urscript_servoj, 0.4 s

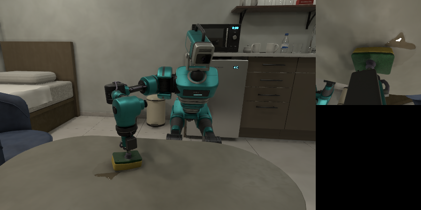R joints 131 46 -83 88 88 -91 4, 640 -257 521, -1 5 -100, 61 -79 -5, 40. Torso joints 19. Camera 1193 -102 863, -96 -10 -25, -11 99 1
servoj([2.2922, 0.7980, -1.4469, 1.5363, 1.5414, -1.5864, 0.0746])
rq_move(0)
set_torso([0.019])

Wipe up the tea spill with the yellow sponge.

servoj([2.2980, 0.7711, -1.4947, 1.5454, 1.3915, -1.5728, 0.1128])
